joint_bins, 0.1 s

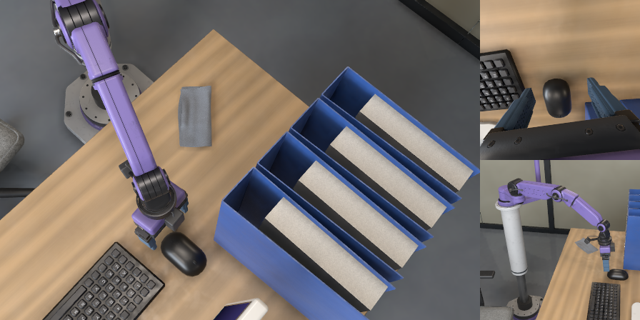R joints -5 -18 81 39 1 54 -27, 650 231 67, 9 6 -99, -76 65 -3, 86. Camera 874 277 1066, -33 11 -94, 6 99 9

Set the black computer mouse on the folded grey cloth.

130 126 128 130 132 119 127 234
